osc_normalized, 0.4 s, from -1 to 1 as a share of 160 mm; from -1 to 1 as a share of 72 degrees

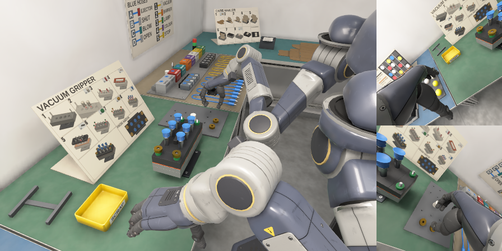R 450 -238 930, 0 0 -100, 100 0 0, 36, tips 15 21 125, 23 72 125, 6 73 125, -10 40 66, -21 39 60. L 335 357 999, 0 0 -100, -100 0 0, 96, tips 15 12 123, 21 -106 124, 4 -106 125, -13 -107 122, -28 -104 102. Base. Camera 210 572 1411, 32 -75 -57, -92 -40 0

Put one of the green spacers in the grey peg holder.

[0.039, 0.339, 0.154, 0.001, 0.001, -0.057, 0.25, 0.000, 0.000, 0.000, 0.000, 0.000, 0.000, 0.000, 0.000, 0.000, 0.000, 0.000, 0.000, 0.000, 0.000, 0.000, 0.000, 0.000, 0.000, 0.000, 0.000, 0.000, -1.00, 0.000, 0.000, 0.000, 0.000, 0.000, 0.000, 0.000, 0.000, 0.000, 0.000, 0.000, 0.000, 0.000, 0.000, 0.000, 0.000, 0.000, 0.000]
